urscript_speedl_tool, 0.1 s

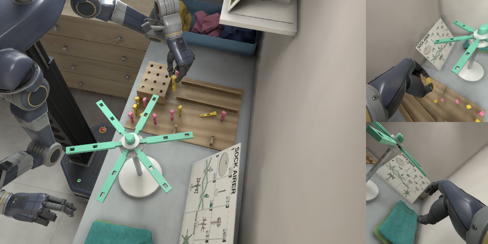R -331 845 188, 56 81 -17, 82 -57 1, 70, tips 15 4 125, 24 89 126, 6 89 125, -10 40 66, -21 39 60. L -7 766 643, -18 97 -17, -67 1 74, 7, tips 15 -31 124, 16 -62 125, 6 -45 65, -10 -42 57, -22 -41 53. Base. Camera 1893, 3 86 51, 100 -3 0

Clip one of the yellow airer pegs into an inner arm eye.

speedl(in_tool([0.000, 0.000, 0.000, 0.00, 0.00, 0.00]), a=5) # right
rq_move(67) # right
set_thumb([0.000, 0.000, 0.000]) # right
set_index([0.000, 0.000, 0.000]) # right
set_middle([0.000, 0.000, 0.000]) # right
set_ring([0.000, 0.000, 0.000]) # right
set_little([0.000, 0.000, 0.000]) # right
speedl(in_tool([0.190, 0.033, -0.113, 0.02, 0.01, 0.06]), a=5) # left
rq_move(255) # left
set_thumb([0.000, 0.000, 0.000]) # left
set_index([0.000, 0.000, 0.000]) # left
set_middle([0.000, 0.000, 0.000]) # left
set_ring([0.000, 0.000, 0.000]) # left
set_little([0.000, 0.000, 0.000]) # left
set_base([0.000, 0.000, 0.00])
